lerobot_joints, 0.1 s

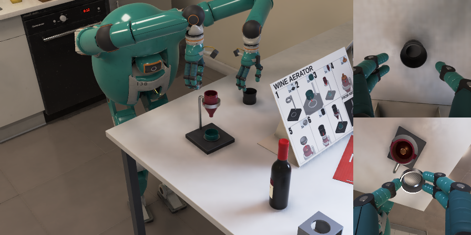R joints 136 33 -75 62 -73 103 -69, 554 13 254, 1 -1 -100, 64 -77 1, 34, tips 0 -26 145, 12 25 146, -12 25 146. L joints 118 102 -90 125 -78 80 155, 411 332 93, 0 0 -100, -30 96 0, 81, tips 0 50 146, 12 -48 147, -12 -48 147. Torso joints 383. Base. Camera 1763 -589 979, -77 33 -54, 43 90 -6
{"right_j1.pos": 135.6, "right_j2.pos": 33.3, "right_j3.pos": -75.2, "right_j4.pos": 61.9, "right_j5.pos": -73.5, "right_j6.pos": 103.4, "right_j7.pos": -68.8, "right_grip.pos": 27, "right_thumb_x.pos": 0.0, "right_thumb_y.pos": -26.1, "right_thumb_z.pos": 145.4, "right_index_x.pos": 11.5, "right_index_y.pos": 25.0, "right_index_z.pos": 146.3, "right_middle_x.pos": -11.5, "right_middle_y.pos": 25.0, "right_middle_z.pos": 146.3, "left_j1.pos": 117.7, "left_j2.pos": 101.5, "left_j3.pos": -89.8, "left_j4.pos": 124.7, "left_j5.pos": -78.0, "left_j6.pos": 80.2, "left_j7.pos": 154.5, "left_grip.pos": 64, "left_thumb_x.pos": 0.0, "left_thumb_y.pos": 49.8, "left_thumb_z.pos": 145.9, "left_index_x.pos": 11.5, "left_index_y.pos": -48.1, "left_index_z.pos": 147.0, "left_middle_x.pos": -11.5, "left_middle_y.pos": -48.2, "left_middle_z.pos": 146.9, "t1.pos": 383.2, "forward.pos": 0.0, "left.pos": 0.0, "turn_left.pos": 0.0}

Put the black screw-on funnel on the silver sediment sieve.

{"right_j1.pos": 136.8, "right_j2.pos": 26.1, "right_j3.pos": -76.1, "right_j4.pos": 49.9, "right_j5.pos": -75.1, "right_j6.pos": 103.6, "right_j7.pos": -73.7, "right_grip.pos": 15, "right_thumb_x.pos": 0.0, "right_thumb_y.pos": -15.4, "right_thumb_z.pos": 142.8, "right_index_x.pos": 11.5, "right_index_y.pos": 16.1, "right_index_z.pos": 144.1, "right_middle_x.pos": -11.5, "right_middle_y.pos": 16.6, "right_middle_z.pos": 144.4, "left_j1.pos": 116.4, "left_j2.pos": 102.0, "left_j3.pos": -90.4, "left_j4.pos": 125.2, "left_j5.pos": -79.2, "left_j6.pos": 78.7, "left_j7.pos": 154.2, "left_grip.pos": 65, "left_thumb_x.pos": 0.0, "left_thumb_y.pos": 50.1, "left_thumb_z.pos": 145.9, "left_index_x.pos": 11.5, "left_index_y.pos": -48.2, "left_index_z.pos": 147.0, "left_middle_x.pos": -11.5, "left_middle_y.pos": -48.2, "left_middle_z.pos": 146.9, "t1.pos": 383.2, "forward.pos": -0.1, "left.pos": -0.2, "turn_left.pos": 0.0}
